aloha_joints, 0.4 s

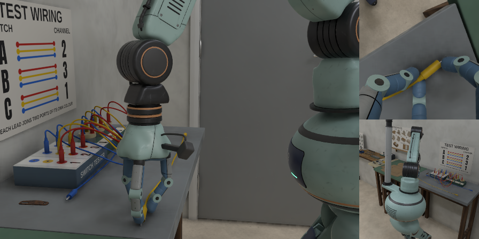R joints -35 39 108 -5 25 10, 366 293 18, 0 5 -100, 87 49 2, 23, tips 0 -9 148, 34 20 147, -9 5 147. Torso joints 278. Base. Camera 224 885 308, 13 -97 -22, -99 -14 0
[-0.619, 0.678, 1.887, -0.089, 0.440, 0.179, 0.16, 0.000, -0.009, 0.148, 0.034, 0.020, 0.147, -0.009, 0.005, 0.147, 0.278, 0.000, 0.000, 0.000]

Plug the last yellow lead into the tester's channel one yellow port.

[-0.621, 0.685, 1.882, -0.103, 0.446, 0.195, 0.05, 0.000, -0.003, 0.145, 0.031, 0.019, 0.147, -0.004, 0.001, 0.146, 0.278, 0.000, 0.000, 0.000]
